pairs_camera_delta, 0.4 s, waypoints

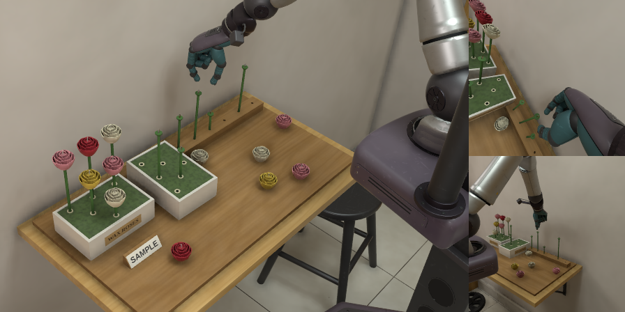R -68 -181 1521, -6 76 65, -97 -19 14, 13, tips 15 27 124, 15 66 125, 6 43 74, -10 40 66, -21 39 60. Base. Camera 1848, 7 -76 -65

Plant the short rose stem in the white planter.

position x=+16 y=+38 z=+89 rotation rx=+0.2 ry=+1.1 rz=-1.3 grip=-1 thumb thumb_x=+0 thumb_y=+0 thumb_z=+0 index index_x=+0 index_y=+0 index_z=+0 middle middle_x=+0 middle_y=+0 middle_z=+0 ring ring_x=+0 ring_y=+0 ring_z=+0 little little_x=+0 little_y=+0 little_z=+0 | base forward=-1 left=-1 turn_left=+0.0
